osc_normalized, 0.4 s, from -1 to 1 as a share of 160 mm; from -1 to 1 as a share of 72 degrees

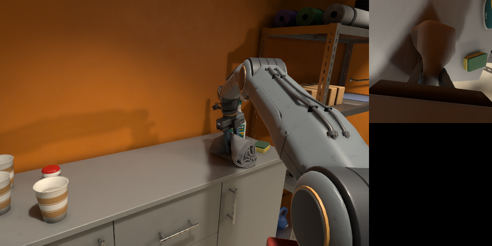R 156 -840 912, -15 -16 -98, -72 -66 22, 40. Camera 190 274 1349, 17 -94 -28, -98 -19 3

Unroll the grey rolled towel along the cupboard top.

[-0.024, -0.017, -0.114, 0.002, 0.005, 0.025, 0.45]
